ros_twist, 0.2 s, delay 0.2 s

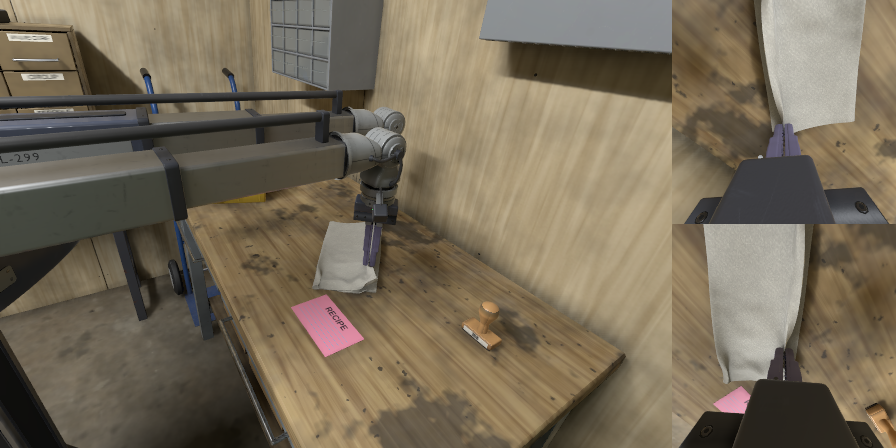R 618 458 938, 0 0 -100, 100 8 0, 2. L 604 650 937, 0 0 -100, -100 -7 0, 2. Camera 665 -145 1356, -18 85 -49, 97 23 6

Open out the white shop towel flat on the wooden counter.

right_twist: {linear: {x: -0.002, y: -0.001, z: -0.008}, angular: {x: 0.00, y: 0.00, z: 0.00}}
right_gripper: {position: 0.000}
left_twist: {linear: {x: 0.000, y: 0.001, z: -0.005}, angular: {x: 0.00, y: 0.00, z: 0.00}}
left_gripper: {position: 0.000}
